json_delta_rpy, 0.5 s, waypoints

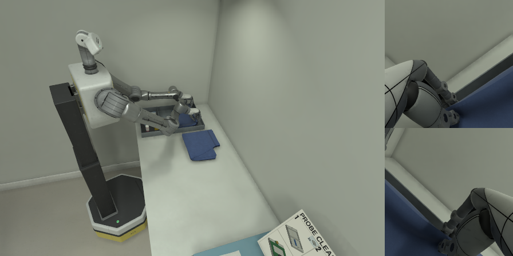R 771 -18 82, 27 -9 -96, 95 -13 28, 4, tips 15 31 134, 24 50 134, 4 53 136, -12 52 131. L 837 177 79, 26 -9 -96, -91 31 -28, 4, tips 16 -33 134, 26 -52 135, 6 -54 137, -11 -52 132. Base. Camera -87 -1116 1159, 46 61 -65, 83 -55 6

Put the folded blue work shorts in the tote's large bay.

{"right": {"position": {"x": 22.4, "y": -7.1, "z": -27.9}, "rotation": {"roll": -2.6, "pitch": -7.1, "yaw": 1.7}, "grip": 0.00, "thumb": {"thumb_x": 4.0, "thumb_y": 35.0, "thumb_z": -14.1}, "index": {"index_x": -5.1, "index_y": -16.3, "index_z": -8.4}, "middle": {"middle_x": 1.8, "middle_y": -11.7, "middle_z": -6.7}, "ring": {"ring_x": 0.1, "ring_y": -0.8, "ring_z": -0.4}}, "left": {"position": {"x": 22.9, "y": -8.3, "z": -28.9}, "rotation": {"roll": -2.6, "pitch": -7.2, "yaw": 0.4}, "grip": 0.00, "thumb": {"thumb_x": 4.6, "thumb_y": -35.9, "thumb_z": -14.8}, "index": {"index_x": -7.0, "index_y": 19.4, "index_z": -9.5}, "middle": {"middle_x": -0.4, "middle_y": 12.5, "middle_z": -6.9}, "ring": {"ring_x": 0.0, "ring_y": 0.0, "ring_z": -0.2}}, "base": {"forward": -0.1, "left": 0.0, "turn_left": 0.0}}
